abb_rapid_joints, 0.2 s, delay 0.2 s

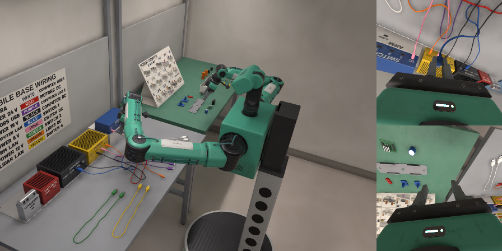R joints 99 100 -85 127 93 -77 10, 436 -466 174, 39 13 -91, -32 95 0, 60. L joints 99 35 -90 94 79 -91 77, 677 173 179, 30 11 -95, -31 95 1, 14. Torso joints 556. Base. Camera -150 1436 1178, 28 -80 -53, -92 -39 9
T_ROB_R: MoveAbsJ [98.9,99.5,-85.5,127.4,92.8,-77.5,9.7], vmax, fine, tool0;
T_ROB_R: g_MoveTo 60.3;
T_ROB_L: MoveAbsJ [98.6,34.5,-89.9,93.7,79.1,-90.7,76.7], vmax, fine, tool0;
T_ROB_L: g_MoveTo 13.9;
Set_torso [555.8];
Set_base [0.0,0.0,0.0];

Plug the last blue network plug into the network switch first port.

T_ROB_R: MoveAbsJ [99.0,99.5,-85.4,127.4,92.9,-77.6,9.7], vmax, fine, tool0;
T_ROB_L: MoveAbsJ [97.2,24.5,-89.7,88.8,78.6,-87.0,70.2], vmax, fine, tool0;
T_ROB_L: g_MoveTo 0.2;
Set_torso [554.9];
